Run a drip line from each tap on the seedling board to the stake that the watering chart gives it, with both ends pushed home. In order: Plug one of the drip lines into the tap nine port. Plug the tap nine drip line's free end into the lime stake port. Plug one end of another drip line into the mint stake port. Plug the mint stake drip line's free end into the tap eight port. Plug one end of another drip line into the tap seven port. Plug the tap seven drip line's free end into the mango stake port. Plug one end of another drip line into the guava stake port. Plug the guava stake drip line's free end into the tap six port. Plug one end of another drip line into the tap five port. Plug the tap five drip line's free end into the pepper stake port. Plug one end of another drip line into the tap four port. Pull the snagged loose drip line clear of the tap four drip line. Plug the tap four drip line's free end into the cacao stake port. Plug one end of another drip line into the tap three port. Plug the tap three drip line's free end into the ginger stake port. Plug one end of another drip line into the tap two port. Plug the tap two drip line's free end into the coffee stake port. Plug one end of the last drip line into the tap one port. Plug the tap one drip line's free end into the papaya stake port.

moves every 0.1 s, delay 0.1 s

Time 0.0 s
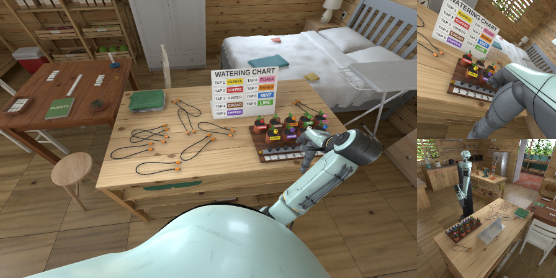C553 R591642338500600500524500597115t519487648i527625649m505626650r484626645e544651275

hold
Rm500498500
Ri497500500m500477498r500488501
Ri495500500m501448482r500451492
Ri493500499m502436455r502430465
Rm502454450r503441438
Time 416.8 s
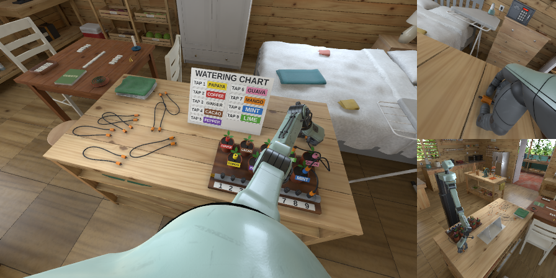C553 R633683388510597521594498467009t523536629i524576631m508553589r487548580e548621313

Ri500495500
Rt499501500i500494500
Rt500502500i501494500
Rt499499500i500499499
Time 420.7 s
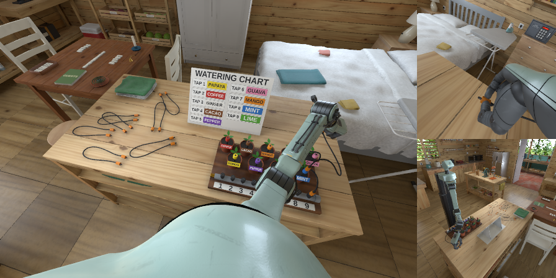C553 R640659380505596527600495499001t523541629i525567631m508554576r487552567e551632300

R509470483499482494500t501512494i502488493
R508471484499483493500
R507472483498483493500
R505473483497484492500
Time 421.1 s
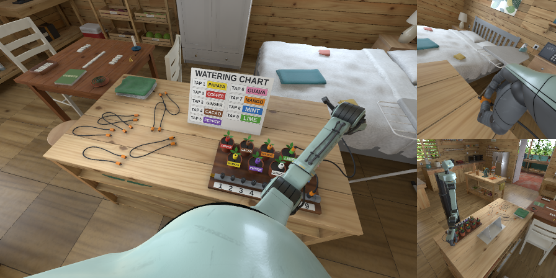C553 R644645373507596528596486526001t523541629i526567631m508554576r487552567e555635293

R503474482498484491500
R500478480498485490500
R497481478498485489500
R495483477498486489500
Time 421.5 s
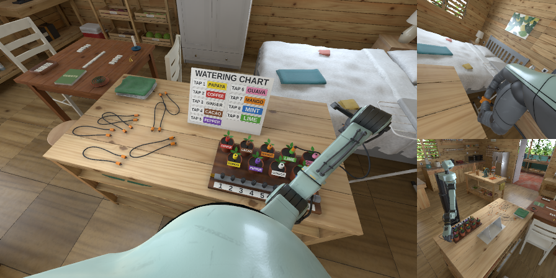C553 R646633365514595526584474549001t523541629i525567631m508554576r487552567e558636288

R493484477497487489500
R493485477497487488500
R493486477497487487500
R493486478497487487500
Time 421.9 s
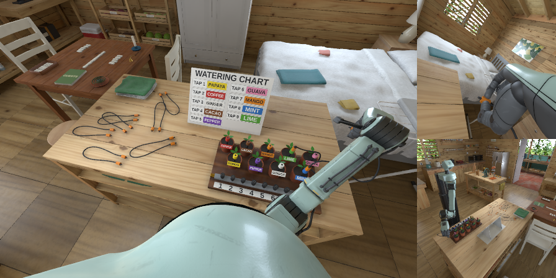C553 R643626355526593527565463566001t523541629i525567631m508554576r487552567e557641280

R493486478496488487500
R492486478496489486500
R491488479496489486500
R491489479496489486500
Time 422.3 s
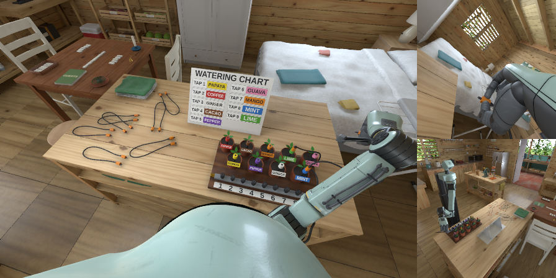C553 R640619345541587528543455578001t523541629i525567631m508554576r487552567e555645274

R489491479496490486500
R487493480496490486500
R484496482495490486500
R482499482494490486500
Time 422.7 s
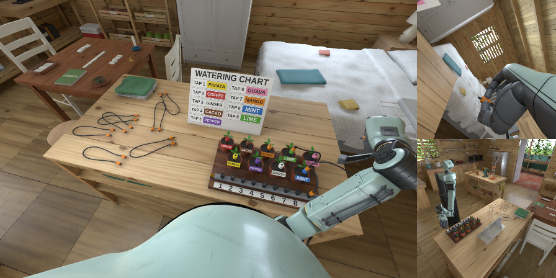C553 R635614336556577530519453586001t523541629i525567631m508554576r487552567e552649267

R480501482494490486500
R479502482495490486500
R478503481495490486500
R478504481495491486500
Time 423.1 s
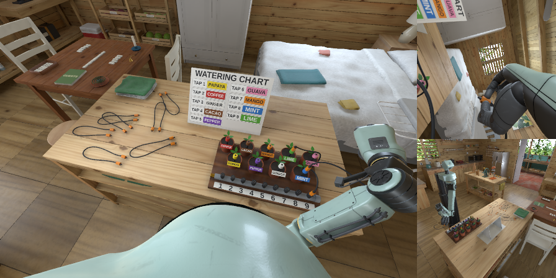C553 R627613328567566534494459591000t523541629i525567631m508554576r487552567e546655260

R478504481495491485500
R477505480494491485500
R477506479494492486500
R476509480495491486500
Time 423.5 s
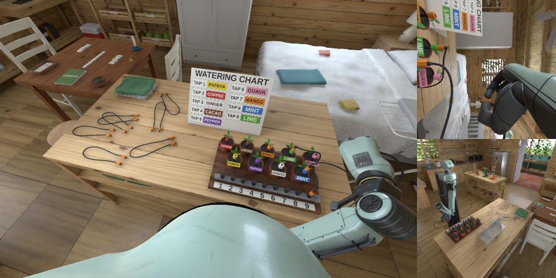C553 R617614320576551539473470592000t523541629i525567631m508554576r487552567e536660253

R475513483495490486500
R475520486495489486500
R475527490495488488500
R474533492496487489500
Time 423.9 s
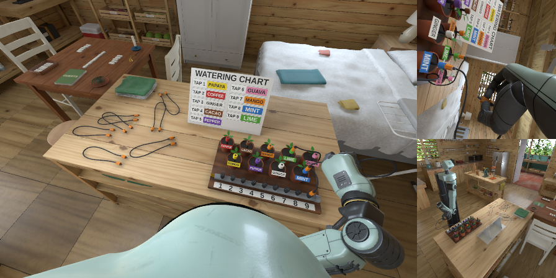C553 R605619312580537548454486588000t523541629i525567631m508554576r487552567e523665247

R474538493497487490500
R477540495499489491500
R480541497500490492500
R486543499501492495500t501510495i501490494m500501499
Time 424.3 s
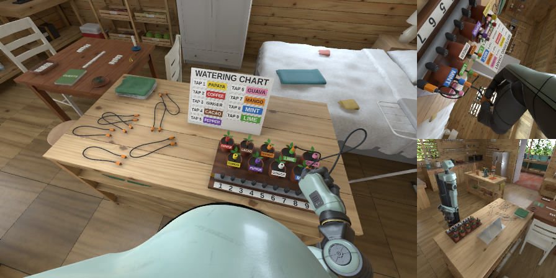C553 R594634310575525561437498578000t523541629i525567631m508554576r487552567e504667243

R493544501501495497500t501509496i501491495
R499539503t501507497i501492496
R502532503500499500500t501506497i501494496
R502524502t501507497i501492496
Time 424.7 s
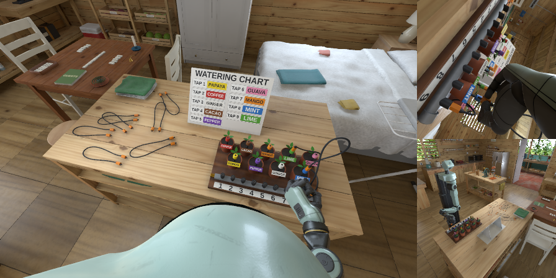C553 R590652310571520567431501572001t523541629i525567631m508555575r487552567e492667242

R502516501499500500500t501506497i501494496
R501509501t501505498i501495497
hold
R500500500
